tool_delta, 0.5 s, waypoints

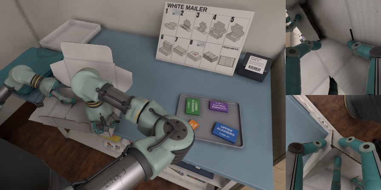R -178 588 360, 0 100 1, -100 0 9, 40, tips 0 -24 145, 22 9 145, -24 27 145. L -347 604 524, 86 49 -16, -50 87 -2, 67, tips 0 40 145, 32 -18 145, -41 -24 146. Base. Camera 1511, -4 76 65, 100 6 0

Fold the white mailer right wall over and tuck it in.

R501498508501502500486t500506498i490499496m512481496 L501520511502495511511t500511502i507496501m502501500 B500501500
